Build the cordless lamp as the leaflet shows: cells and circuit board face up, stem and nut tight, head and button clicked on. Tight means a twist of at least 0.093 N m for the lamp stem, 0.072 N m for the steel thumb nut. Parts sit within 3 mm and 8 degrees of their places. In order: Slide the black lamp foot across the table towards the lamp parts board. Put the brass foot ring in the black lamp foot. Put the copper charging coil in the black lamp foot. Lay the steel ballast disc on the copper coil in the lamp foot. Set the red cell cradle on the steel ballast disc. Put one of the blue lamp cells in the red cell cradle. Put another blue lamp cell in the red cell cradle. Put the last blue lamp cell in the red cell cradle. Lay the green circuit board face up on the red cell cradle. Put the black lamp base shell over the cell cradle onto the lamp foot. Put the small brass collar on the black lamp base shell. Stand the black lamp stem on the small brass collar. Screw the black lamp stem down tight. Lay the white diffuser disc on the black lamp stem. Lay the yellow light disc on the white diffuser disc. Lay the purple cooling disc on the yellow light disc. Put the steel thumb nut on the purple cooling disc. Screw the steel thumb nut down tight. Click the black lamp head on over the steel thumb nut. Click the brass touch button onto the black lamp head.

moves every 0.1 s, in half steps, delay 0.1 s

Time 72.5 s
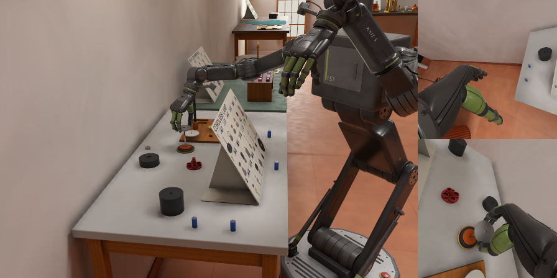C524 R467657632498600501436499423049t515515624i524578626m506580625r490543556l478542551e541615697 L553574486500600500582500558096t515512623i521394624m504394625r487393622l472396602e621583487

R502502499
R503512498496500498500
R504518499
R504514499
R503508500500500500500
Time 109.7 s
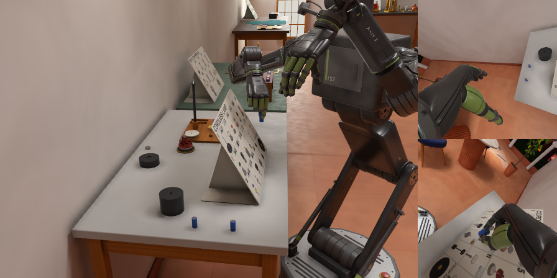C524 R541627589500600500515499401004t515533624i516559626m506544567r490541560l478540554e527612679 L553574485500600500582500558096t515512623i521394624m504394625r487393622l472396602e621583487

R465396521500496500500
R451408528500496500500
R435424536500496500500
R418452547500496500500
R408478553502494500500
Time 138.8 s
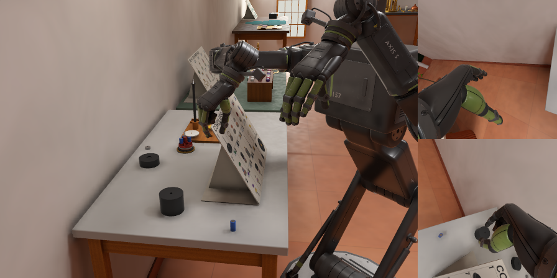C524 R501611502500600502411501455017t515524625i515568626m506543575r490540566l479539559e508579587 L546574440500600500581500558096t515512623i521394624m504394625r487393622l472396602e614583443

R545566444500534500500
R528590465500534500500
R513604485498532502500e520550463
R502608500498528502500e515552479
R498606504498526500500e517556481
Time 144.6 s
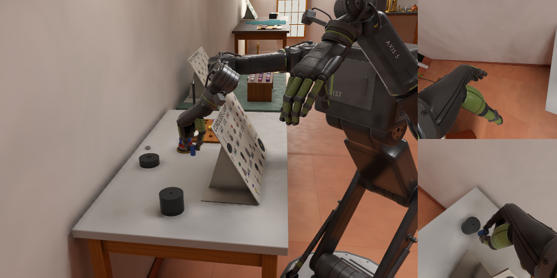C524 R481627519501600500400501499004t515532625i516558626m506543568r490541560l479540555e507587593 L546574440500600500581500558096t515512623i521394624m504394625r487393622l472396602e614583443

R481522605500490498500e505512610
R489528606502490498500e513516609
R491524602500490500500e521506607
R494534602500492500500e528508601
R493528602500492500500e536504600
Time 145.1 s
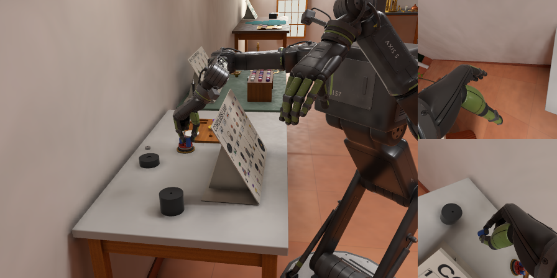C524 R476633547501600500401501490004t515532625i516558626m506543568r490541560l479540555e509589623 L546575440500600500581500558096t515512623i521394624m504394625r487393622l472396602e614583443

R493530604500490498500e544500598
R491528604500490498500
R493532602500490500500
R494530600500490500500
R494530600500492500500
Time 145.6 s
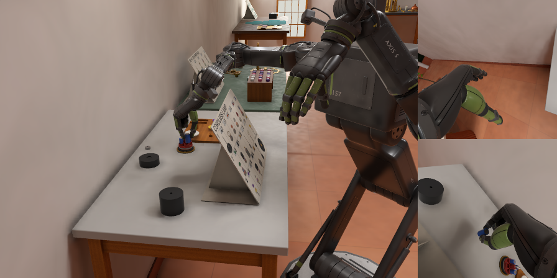C524 R474642574502600500402502481004t515532625i516558626m506543568r490541560l479540555e522588649 L546574441500600500581500558096t515512623i521394624m504394625r487393622l472396602e614583443

R496530600500492500500
R498530600500492500500
R494530600500490500500
R490530600500490500500
R489528602500490500500
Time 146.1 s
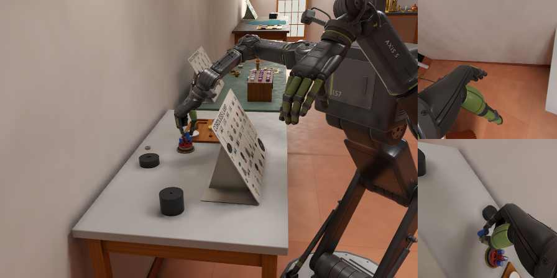C524 R471652604502600501404502472004t515532625i516558626m506543568r490541560l479540555e540582668 L546574441500600500581500558096t515512623i521394624m504394625r487393622l472396602e614583443

R493526602500492500500
R494524596500492500500
R492520584500494500500e525494515
R494514556500496500500
R497506526
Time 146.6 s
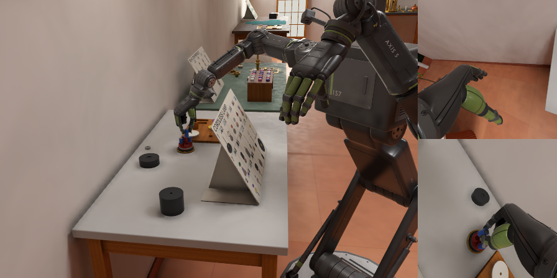C524 R469658626503600501406503466004t515532625i516558626m506543568r490541560l479540555e548579673 L546574441500600500581500558096t515512623i521394624m504394625r487393622l472396602e614583443

R502502508500498500500
hold
hold
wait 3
R504498498
hold
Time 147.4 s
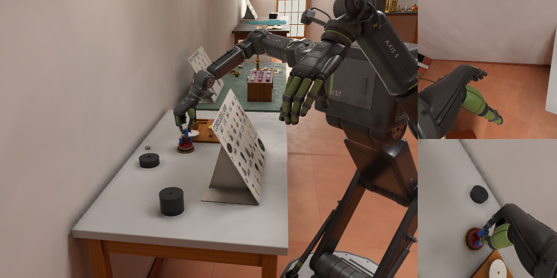C524 R468659628503600500406503465004t515532625i516558626m506543568r490541560l479540555e549579673 L546574441500600500581500558096t515512623i521394624m504394625r487393622l472396602e614583443

R504498498
hold
hold
R502512496500500502500
R502526496
R502532496502500502500
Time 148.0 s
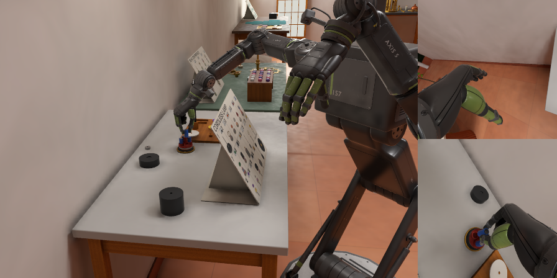C524 R469660627502600500406502465004t515532625i516558626m506543568r490541560l479540555e548579673 L546574441500600500581500558096t515512623i521394624m504394625r487393622l472396602e614583443

R502530498
R502520498
R500508500
R502506500
R502508500
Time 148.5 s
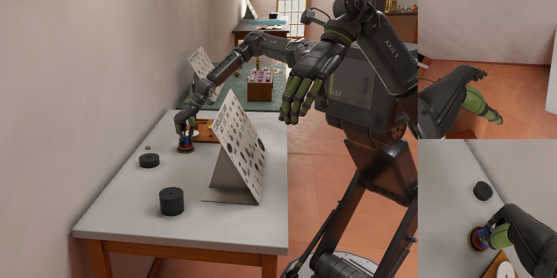C524 R468667627501600501406502465004t515532625i516558626m506543568r490541560l479540555e545581671 L546574441500600500581500558096t515512623i521394624m504394625r487393622l472396602e614583443

R504510500
R504512500
hold
Rt500504499i501496499m500501500
hold
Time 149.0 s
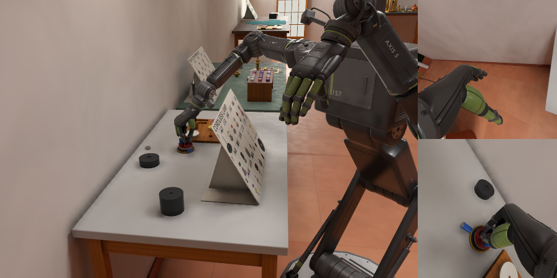C524 R468670627501600501406502465000t516538624i517551625m506543567r490541560l479540555e544581671 L546574440500600500581500558096t515512623i521394624m504394625r487393622l472396602e614583443

hold
R502498500
R502492500i500498499
R502476500
R504462494498496500500
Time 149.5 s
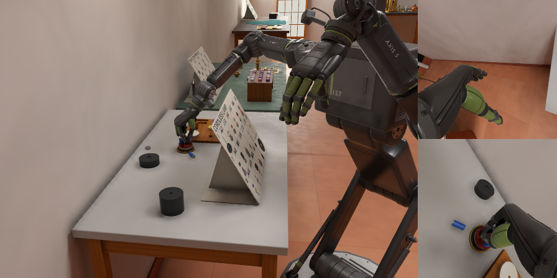C524 R468669627501600501406502465000t516538624i517551625m506544567r490541560l479540555e544581671 L546574440500600500581500558096t515512623i521394624m504394625r487393622l472396602e614583443

R511470478494486496500t500503499
R518484465492474494500t500502500
R522494457490468494500t500497500i500504501m500500502r500500501l500500501
R522500455488466493500t500490501i499513501m500498504r500500502l500500503
R518512459486466493500t499487501i498517501m500500504
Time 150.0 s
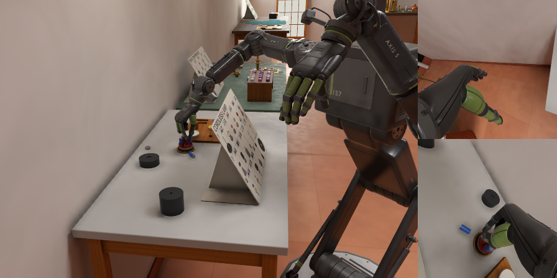C524 R471664621505600497413503450000t515538624i517552625m506544568r490541560l479540555e546580671 L546574440500600500581500558096t515512623i521394624m504394625r487393622l472396602e614583443

R515524467486466493500t499489500i498514500r500500502
R513530477488470495500t500494500i499508500m500500502r500500502l500500502
R509526482492476498500m500500502r500500502
R506514490r500500502
R504502496498496500500m500500501r500500502l501499501
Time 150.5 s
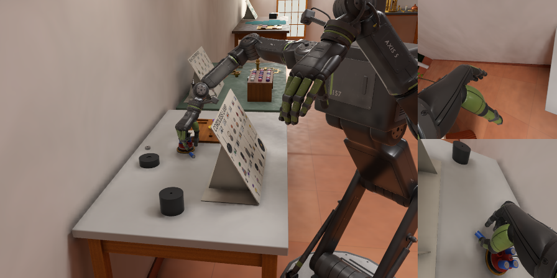C524 R475671613512599489431501428017t515525624i515569625m506544573r490541564l478540559e540584668 L546574441500600500581500558096t515512623i521394624m504394625r487393622l472396602e614583443

hold
Rr500499501
R502500500500504500500
R502514502502510502500
R504526504504514504500
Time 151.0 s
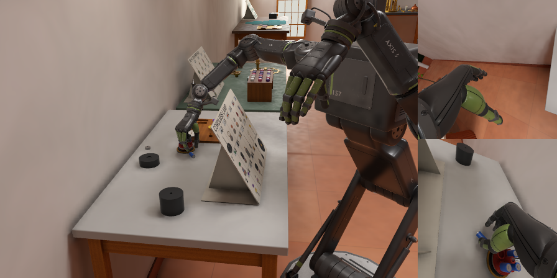C524 R475671612513598488431500428017t515524624i515569625m506544574r490540566l479539560e539584667 L546574441500600500581500558096t515512623i521394624m504394625r487393622l472396602e614583443

R504530504504512504500
R502526502502506504500
R502520500
R502512500
R504506500
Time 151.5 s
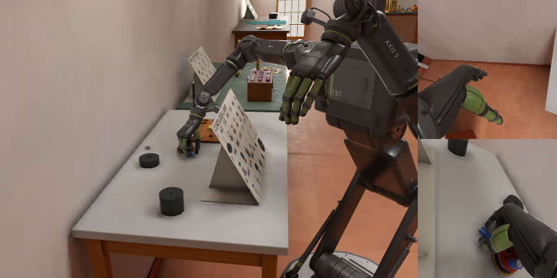C524 R475679613509599489426500433017t515524624i515569625m506544574r490540566l479539560e538585666 L546574441500600500581500558096t515512623i521394624m504394625r487393622l472396602e614583443

hold
hold
Rt500505500i500495500
hold
Ri500495500
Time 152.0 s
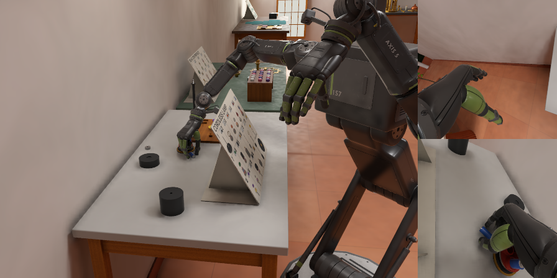C524 R475679613509599489426500433015t515526624i515567625m506544574r490540566l479539560e538586666 L546574441500600500581500558096t515512623i521394624m504394625r487393622l472396602e614583443

R502500498t500505500i500495500
Rt500505500i500495500
Rt499506500i500495500
Rt500507499i501494500
Rt500508499i501495500
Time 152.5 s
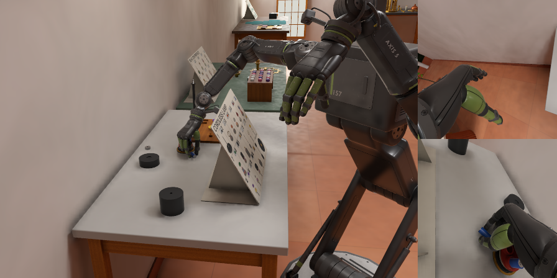C524 R475679613509599489426500433009t515528625i516560626m506544574r490540566l479539560e538586666 L546574440500600500581500558096t515512623i521394624m504394625r487393622l472396602e614583443

Rt500506499i501497500
Rt500507498i500495498r500500499l500500499
Rt500509497i500494497m500500497r500500497l500500497
R502500498t500510498i501493498
R502498496m500500497r500500497
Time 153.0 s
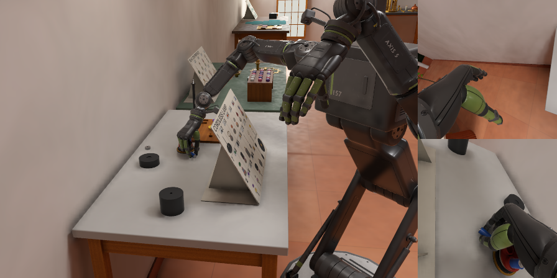C524 R475679613509599489426500433006t515530625i516558625m506544572r490540564l479539558e538586666 L546574441500600500581500558096t515512623i521394624m504394625r487393622l472396602e614583443

R502496496m500500497r500500497l501501498
R502494498t501509498i501493498m500500497l501501498
R502492500
R502486500t502508498m500500497r500501498l500501498
R504474498t502507498i501493498
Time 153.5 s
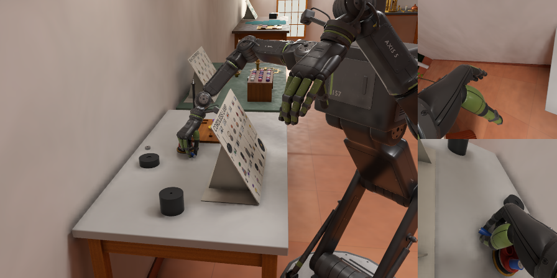C524 R475678613509599489426500433005t514531625i516558626m506544568r490540560l479540555e538585666 L546574441500600500581500558096t515512623i521394624m504394625r487393622l472396602e614583443

R504468498i501494498m500500499r500501499
R502478500
R502490500m500500501r500501501l500499501
hold
hold
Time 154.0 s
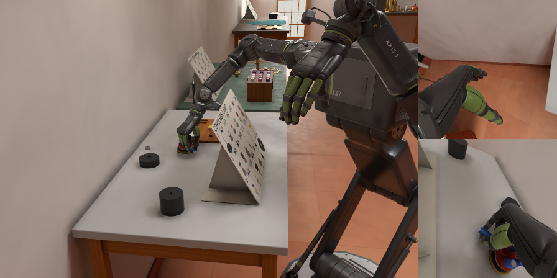C524 R475674613509599489426500433005t515531625i516558626m506544567r490541560l478540554e540584668 L546574440500600500581500558096t515512623i521394624m504394625r487393622l472396602e614583443

R506498504500488500500
R512498509500476500500
R513496513500468500500
R515498515500466500500
R515498513500464500500
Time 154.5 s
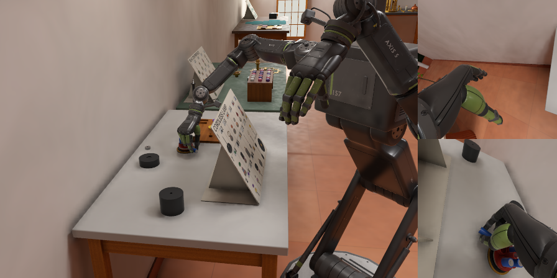C524 R477674615511599491439500421005t515531625i516558626m506544568r490542560l478540555e539584667 L546574441500600500581500558096t515512623i521394624m504394625r487393622l472396602e614583443

R516496511500464500500t502506499
R515496513500464500500
R517496515500464500500
R517498515500464500500
R515498515500464500500
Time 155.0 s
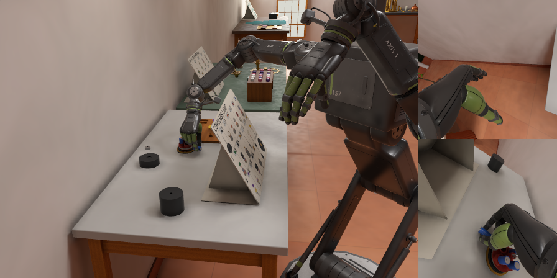C524 R481674619513599495468500405005t515531625i516558626m506544568r490542560l478540555e538585666 L546574441500600500581500558096t515512623i521394624m504394625r487393622l472396602e614583443

R515498513500464500500
R515498513500464500500
R515498515500464500500
R515498515500464500500
R515498515502464500500
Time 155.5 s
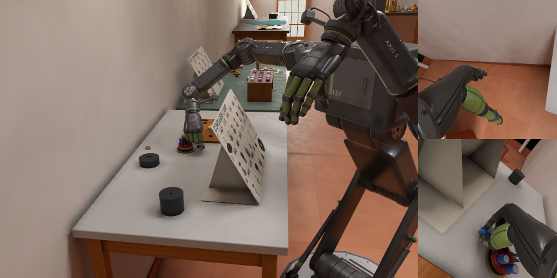C524 R484675623514599499502499400005t515531625i516558626m506544568r490542560l478540555e534587663 L546574440500600500581500558096t515512623i521394624m504394625r487393622l472396602e614583443

R515498515502466500500
R514498511500470500500
R512498507500476500500
R508498504500486500500
hold
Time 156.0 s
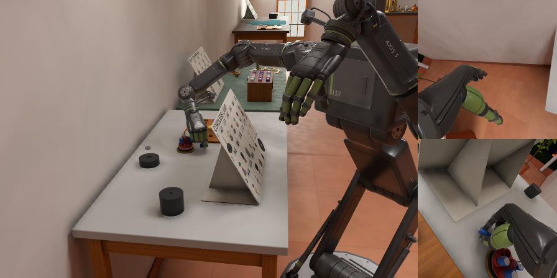C524 R487675626513599503528499404005t515531625i516558626m506544568r490542560l478540555e532589661 L546574440500600500581500558096t515512623i521394624m504394625r487393622l472396602e614583443

hold
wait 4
Re504506500
hold
hold
hold
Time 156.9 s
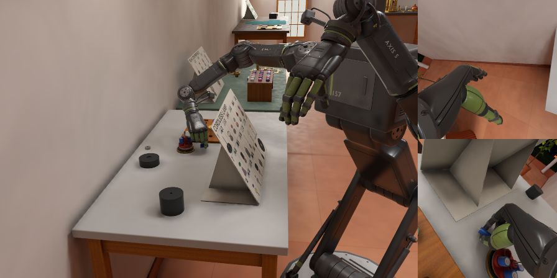C524 R487675626513599504529499404005t515531625i516558626m506544568r490542560l478540555e532590661 L546574440500600500581500558096t515512623i521394624m504394625r487393622l472396602e614583443

hold
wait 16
Re522544511
Re551622516 Le500500498
Re579714485
hold
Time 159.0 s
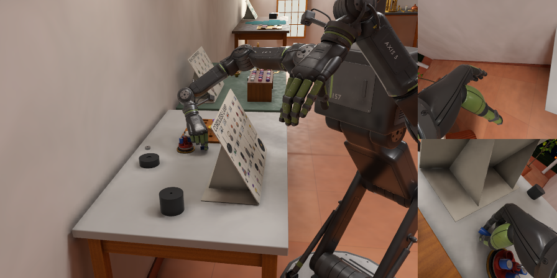C524 R487676624514599503532499405005t515531625i516558626m506544568r490542560l478540555e532594661 L546575441501600500581499558096t515512623i521394624m504394625r487393622l472396602e614584443

hold
hold
hold
Re572596509
Re552584492
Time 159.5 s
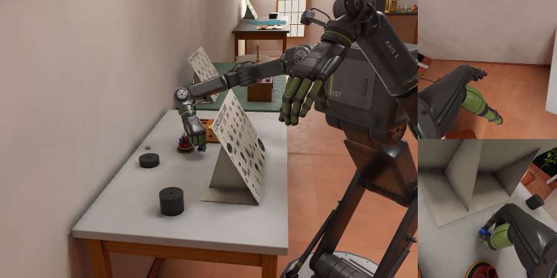C524 R485674619512599502536497407005t516531625i516558626m506544568r490542560l478540555e540617658 L546574440500600500581500558096t515512623i521394624m504394625r487393622l472396602e614583443

Re527570471
Re506556458
Rt502508498i501493498e498548454
Ri501492498r500500499e496546452
Ri500493498e494540452
